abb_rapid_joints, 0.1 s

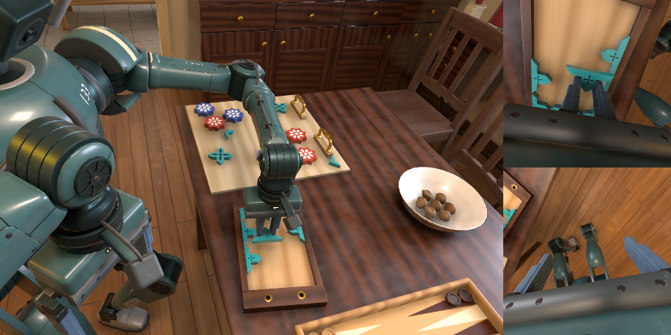R joints 114 55 -78 125 -60 107 -94, 310 -201 290, 0 0 -100, -18 -98 0, 110. L joints 79 32 -84 99 82 -92 -1, 456 108 70, -1 0 -100, -92 -38 1, 20. Torso joints 305. Base. Camera 495 -372 701, -13 72 -68, 97 25 8
T_ROB_R: MoveAbsJ [114.0,55.4,-78.1,125.3,-59.6,106.7,-93.7], vmax, fine, tool0;
T_ROB_R: g_MoveTo 110.0;
T_ROB_L: MoveAbsJ [79.1,31.6,-83.5,98.6,81.5,-92.5,-1.1], vmax, fine, tool0;
T_ROB_L: g_MoveTo 19.6;
Set_torso [304.9];
Set_base [0.0,0.0,0.0];

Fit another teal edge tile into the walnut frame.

T_ROB_L: MoveAbsJ [79.5,21.6,-83.5,86.4,80.4,-91.9,-3.9], vmax, fine, tool0;
T_ROB_L: g_MoveTo 13.5;
Set_base [-0.1,0.0,0.0];
